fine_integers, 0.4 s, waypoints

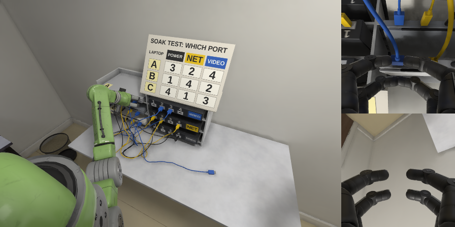R 510 -435 1101, 51 -35 -79, 57 82 0, 24, tips 19 -21 130, 18 20 131, -18 20 130, -18 -20 131. L 635 503 1036, 78 -2 -63, 2 100 0, 14, tips 18 14 131, 18 -16 131, -18 -5 130, -18 5 130. Base. Head 25 41. Camera 109 36 1532, 68 32 -66, 42 -91 0
51008,-43472,110069,7469,23814,-2576,2441,1854,-2055,13008,1842,1985,13078,-1842,2001,13044,-1842,-1993,13082,63488,50332,103560,234,22518,-141,1428,1837,1387,13087,1842,-1641,13072,-1842,-514,13006,-1842,511,13039,0,0,0,4345,7214

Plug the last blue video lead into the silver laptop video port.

51013,-43485,110058,7477,23819,-2557,2435,1855,-2058,13000,1842,1976,13085,-1842,2042,13033,-1842,-2002,13075,64051,50435,103582,228,22521,-145,0,1837,392,12551,1842,-129,12336,-1842,795,12261,-1842,-804,12193,-1,-7,-3,4325,7215
